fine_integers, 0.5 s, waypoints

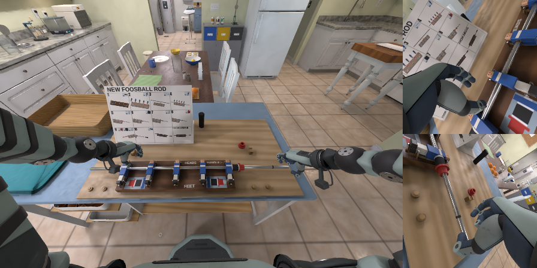R 385 -342 933, -1 0 -100, 86 50 -1, 24, tips 14 14 91, 14 65 92, 5 36 62, -8 34 55. L 428 257 946, -3 -2 -100, -92 39 2, 38, tips 12 -14 104, 20 -64 105, 6 -64 105, -8 -34 56. Base. Camera 132 -4 1412, 68 -1 -73, -2 -100 0
38515,-34207,93264,-15632,-27176,79,2442,1379,1359,9082,1356,6479,9151,526,3643,6213,-843,3366,5538,42822,25675,94635,17132,-25869,38,3778,1248,-1398,10415,1972,-6429,10527,553,-6444,10488,-849,-3375,5552,0,0,0

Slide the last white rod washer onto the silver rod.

38594,-34086,93274,-15633,-27181,110,2424,1375,1367,9084,1359,6484,9147,527,3614,6244,-843,3366,5548,42428,25268,94638,16902,-26331,-94,3784,1258,-1446,10413,1968,-6402,10523,548,-6409,10481,-855,-3394,5568,0,2,0
